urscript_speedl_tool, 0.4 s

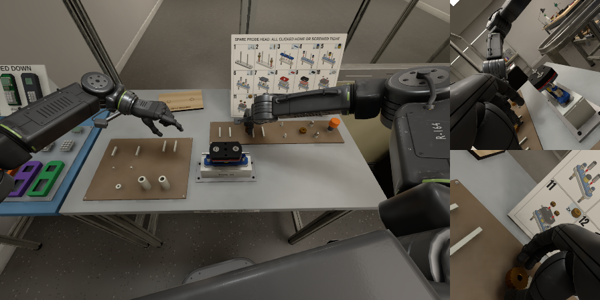R 92 513 485, 0 100 0, -10 0 99, 33, tips 13 17 105, 20 63 105, 6 62 105, -8 34 56, -18 32 50. L -164 400 363, 43 90 -6, -89 43 12, 46, tips 12 1 103, 13 -79 103, 5 -36 62, -8 -33 55, -18 -32 50. Base. Head -13 53. Camera 533, 0 80 59, 100 0 0

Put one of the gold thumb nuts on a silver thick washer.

speedl(in_tool([0.001, 0.001, 0.005, 0.00, 0.00, 0.00]), a=5) # right
rq_move(150) # right
set_thumb([0.000, 0.005, 0.000]) # right
set_index([0.000, 0.000, 0.000]) # right
set_middle([0.000, -0.004, 0.000]) # right
set_ring([0.000, 0.000, 0.000]) # right
set_little([0.000, 0.000, 0.000]) # right
speedl(in_tool([0.000, 0.000, 0.000, 0.00, 0.00, 0.00]), a=5) # left
rq_move(111) # left
set_thumb([0.000, 0.000, 0.000]) # left
set_index([0.000, 0.000, 0.000]) # left
set_middle([0.000, 0.000, 0.000]) # left
set_ring([0.000, 0.000, 0.000]) # left
set_little([0.000, 0.000, 0.000]) # left
set_base([0.000, 0.000, 0.000])
set_head([0.00, 0.00])
